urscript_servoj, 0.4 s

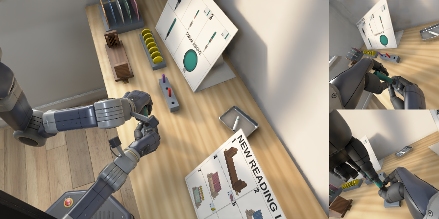R joints -32 17 -28 57 31 2 55, 403 271 848, -7 94 -34, 100 7 0, 2, tips 17 35 124, 16 59 126, 6 45 62, -10 43 56, -22 42 51. L joints -1 3 -11 110 -40 -100 66, 404 267 906, 2 6 -100, -41 -91 -6, 11, tips 14 -34 124, 24 -60 126, 6 -59 125, -10 -43 56, -22 -42 51. Torso joints 651. Base. Camera 484 -205 1666, -1 54 -84, 100 -7 -6
servoj([-0.5583, 0.2893, -0.4834, 1.0031, 0.5440, 0.0327, 0.9540]) # right
rq_move(251) # right
set_thumb([0.017, 0.035, 0.124]) # right
set_index([0.016, 0.059, 0.126]) # right
set_middle([0.006, 0.045, 0.062]) # right
set_ring([-0.010, 0.043, 0.056]) # right
set_little([-0.022, 0.042, 0.051]) # right
servoj([-0.0189, 0.0486, -0.1958, 1.9242, -0.6969, -1.7474, 1.1553]) # left
rq_move(227) # left
set_thumb([0.014, -0.034, 0.124]) # left
set_index([0.024, -0.060, 0.126]) # left
set_middle([0.006, -0.059, 0.125]) # left
set_ring([-0.010, -0.043, 0.056]) # left
set_little([-0.022, -0.042, 0.051]) # left
set_torso([0.651])
set_base([0.000, 0.000, 0.0000])

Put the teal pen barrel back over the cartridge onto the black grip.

servoj([-0.5426, 0.2855, -0.4955, 1.0101, 0.5432, 0.0291, 0.9571]) # right
rq_move(255) # right
set_thumb([0.020, 0.062, 0.112]) # right
set_index([0.021, 0.032, 0.113]) # right
set_ring([-0.010, 0.043, 0.055]) # right
servoj([0.0350, -0.0210, -0.1454, 2.0007, -0.5593, -1.5862, 0.8907]) # left
rq_move(255) # left
set_thumb([0.016, -0.043, 0.121]) # left
set_index([0.023, -0.054, 0.124]) # left
set_middle([0.006, -0.055, 0.124]) # left
set_little([-0.021, -0.042, 0.051]) # left
